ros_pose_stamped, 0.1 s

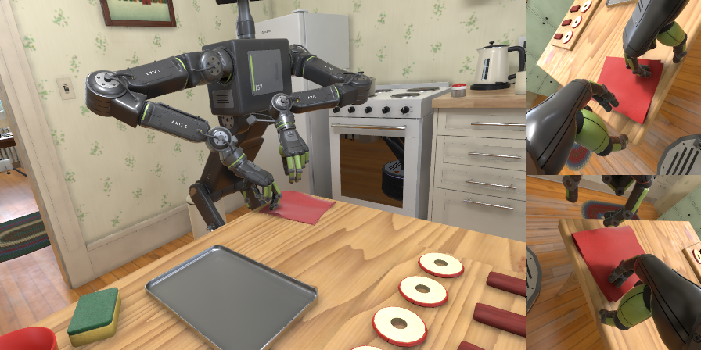R 278 -271 19, -5 -4 -100, 78 62 -6, 46, tips 15 16 125, 24 77 126, 6 77 125, -10 40 66, -22 39 59. L 281 -134 66, -7 5 -100, -85 52 8, 47, tips 15 -16 124, 24 -78 125, 6 -78 125, -10 -40 66, -21 -39 60. Camera 895 -858 383, -68 67 -31, 72 68 -10
right_pose: {position: {x: 0.2778, y: -0.2711, z: 0.0185}, orientation: {x: -0.437, y: -0.899, z: 0.029, w: 0.015}}
right_gripper: {position: 0.0464}
right_thumb: {thumb_x: 0.0152, thumb_y: 0.0160, thumb_z: 0.1246}
right_index: {index_x: 0.0236, index_y: 0.0772, index_z: 0.1256}
right_middle: {middle_x: 0.0062, middle_y: 0.0775, middle_z: 0.1252}
right_ring: {ring_x: -0.0098, ring_y: 0.0405, ring_z: 0.0659}
right_little: {little_x: -0.0217, little_y: 0.0390, little_z: 0.0591}
left_pose: {position: {x: 0.2809, y: -0.1336, z: 0.0660}, orientation: {x: 0.489, y: -0.871, z: -0.038, w: 0.017}}
left_gripper: {position: 0.0472}
left_thumb: {thumb_x: 0.0152, thumb_y: -0.0156, thumb_z: 0.1241}
left_index: {index_x: 0.0236, index_y: -0.0778, index_z: 0.1254}
left_middle: {middle_x: 0.0063, middle_y: -0.0777, middle_z: 0.1251}
left_ring: {ring_x: -0.0099, ring_y: -0.0402, ring_z: 0.0660}
left_little: {little_x: -0.0210, little_y: -0.0395, little_z: 0.0597}

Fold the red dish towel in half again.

right_pose: {position: {x: 0.2626, y: -0.2589, z: 0.0166}, orientation: {x: -0.487, y: -0.873, z: 0.033, w: 0.020}}
right_gripper: {position: 0.0466}
right_thumb: {thumb_x: 0.0152, thumb_y: 0.0158, thumb_z: 0.1242}
right_index: {index_x: 0.0244, index_y: 0.0778, index_z: 0.1258}
right_middle: {middle_x: 0.0063, middle_y: 0.0775, middle_z: 0.1255}
right_ring: {ring_x: -0.0099, ring_y: 0.0406, ring_z: 0.0656}
right_little: {little_x: -0.0216, little_y: 0.0391, little_z: 0.0586}
left_pose: {position: {x: 0.2808, y: -0.1337, z: 0.0661}, orientation: {x: 0.489, y: -0.871, z: -0.038, w: 0.017}}
left_thumb: {thumb_x: 0.0153, thumb_y: -0.0158, thumb_z: 0.1239}
left_index: {index_x: 0.0243, index_y: -0.0774, index_z: 0.1253}
left_middle: {middle_x: 0.0064, middle_y: -0.0779, middle_z: 0.1250}
left_ring: {ring_x: -0.0099, ring_y: -0.0402, ring_z: 0.0659}
left_little: {little_x: -0.0207, little_y: -0.0395, little_z: 0.0596}
